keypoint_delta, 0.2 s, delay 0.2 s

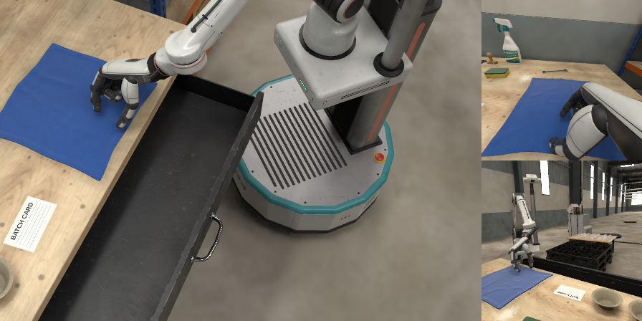R -259 1304 867, -31 86 -40, -79 -1 61, 34, tips 21 28 177, 22 105 178, 9 61 105, -14 57 94, -31 56 85. Camera 2239, 5 87 49, 100 -6 0

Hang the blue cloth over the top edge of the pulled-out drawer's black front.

R502519499497500502504501497t500500500i499500500m500501500r500500500l500500500
